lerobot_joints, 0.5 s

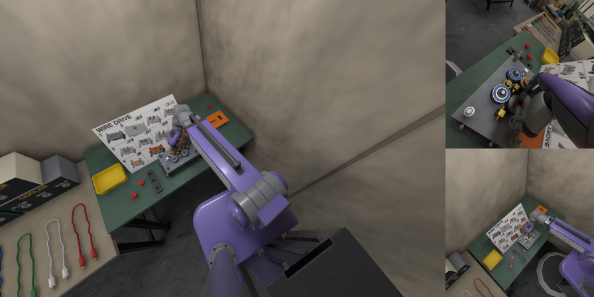R joints -9 84 21 26 -85 -92, 516 149 97, 3 -19 -98, -16 97 -19, 2, tips 18 31 105, 18 63 105, 7 33 70, -8 29 64, -17 31 56. Torso joints 713. Base. Camera 15 140 826, 45 -23 -86, -46 -89 0
{"j1.pos": -9.3, "j2.pos": 84.5, "j3.pos": 20.5, "j4.pos": 26.1, "j5.pos": -85.1, "j6.pos": -92.2, "grip.pos": 2, "thumb_x.pos": 17.6, "thumb_y.pos": 31.1, "thumb_z.pos": 104.7, "index_x.pos": 18.1, "index_y.pos": 63.2, "index_z.pos": 104.6, "middle_x.pos": 6.7, "middle_y.pos": 32.7, "middle_z.pos": 70.3, "ring_x.pos": -7.8, "ring_y.pos": 28.8, "ring_z.pos": 64.2, "little_x.pos": -16.6, "little_y.pos": 30.7, "little_z.pos": 55.9, "t1.pos": 713.1, "forward.pos": 0.0, "left.pos": 0.0, "turn_left.pos": 0.0}

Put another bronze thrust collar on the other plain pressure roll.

{"j1.pos": -9.3, "j2.pos": 83.9, "j3.pos": 20.3, "j4.pos": 26.1, "j5.pos": -84.5, "j6.pos": -92.4, "grip.pos": 0, "thumb_x.pos": 17.2, "thumb_y.pos": 37.8, "thumb_z.pos": 100.0, "index_x.pos": 19.2, "index_y.pos": 56.7, "index_z.pos": 102.1, "middle_x.pos": 6.6, "middle_y.pos": 32.8, "middle_z.pos": 70.3, "ring_x.pos": -8.2, "ring_y.pos": 28.3, "ring_z.pos": 63.1, "little_x.pos": -16.1, "little_y.pos": 30.6, "little_z.pos": 56.7, "t1.pos": 713.1, "forward.pos": 0.2, "left.pos": 0.0, "turn_left.pos": 0.0}
